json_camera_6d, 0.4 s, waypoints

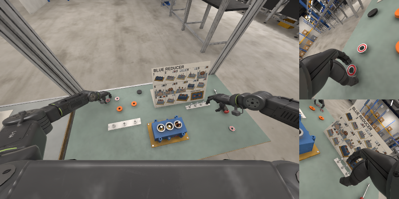R 369 39 586, -1 56 83, -51 -71 48, 49, tips 12 8 104, 20 70 106, 5 70 105, -8 33 55, -18 33 50. L -341 3 815, -1 56 83, -31 79 -53, 48, tips 13 -9 105, 20 -69 105, 5 -70 105, -8 -34 55, -18 -33 50. Base. Head 0 56. Camera 1550, 0 -56 -83
{"right": {"position": [0.369, 0.039, 0.586], "rotation": [-0.861, 0.418, -0.290, -0.508, -0.714, 0.482], "gripper": 0.049, "thumb": [0.012, 0.008, 0.104], "index": [0.020, 0.070, 0.106], "middle": [0.005, 0.070, 0.105], "ring": [-0.008, 0.033, 0.055], "little": [-0.018, 0.033, 0.050]}, "left": {"position": [-0.341, 0.003, 0.815], "rotation": [0.950, 0.262, -0.169, -0.312, 0.788, -0.530], "gripper": 0.048, "thumb": [0.013, -0.009, 0.105], "index": [0.020, -0.069, 0.105], "middle": [0.005, -0.070, 0.105], "ring": [-0.008, -0.034, 0.055], "little": [-0.018, -0.033, 0.050]}, "base": [0.000, 0.000, 0.000], "head": [0.000, 0.976]}

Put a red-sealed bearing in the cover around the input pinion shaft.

{"right": {"position": [0.369, 0.040, 0.586], "rotation": [-0.861, 0.418, -0.289, -0.508, -0.714, 0.482], "gripper": 0.048, "thumb": [0.012, 0.008, 0.104], "index": [0.020, 0.069, 0.106], "middle": [0.005, 0.070, 0.105], "ring": [-0.008, 0.033, 0.056], "little": [-0.018, 0.033, 0.049]}, "left": {"position": [-0.341, 0.002, 0.815], "rotation": [0.950, 0.262, -0.168, -0.312, 0.790, -0.528], "gripper": 0.042, "thumb": [0.013, -0.013, 0.105], "index": [0.020, -0.065, 0.105], "middle": [0.005, -0.065, 0.105], "ring": [-0.008, -0.034, 0.055], "little": [-0.018, -0.033, 0.050]}, "base": [0.000, 0.000, 0.000], "head": [-0.002, 0.976]}
